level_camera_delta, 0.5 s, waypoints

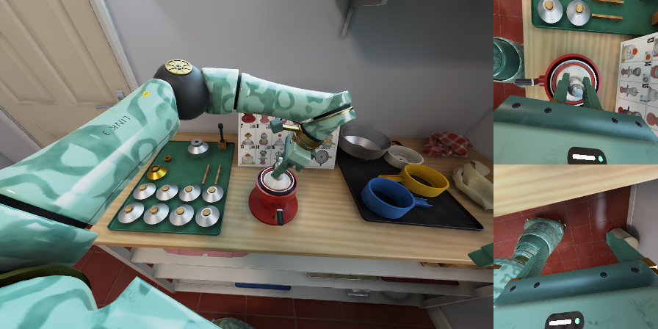R 441 293 90, 0 100 0, 100 0 -2, 110. L 87 341 342, -41 91 10, 23 0 97, 25. Base. Head 23 43. Camera 509, 0 68 73, 100 0 0

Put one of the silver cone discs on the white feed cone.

R500500499500500500500 L500496500499500501545 B500500499
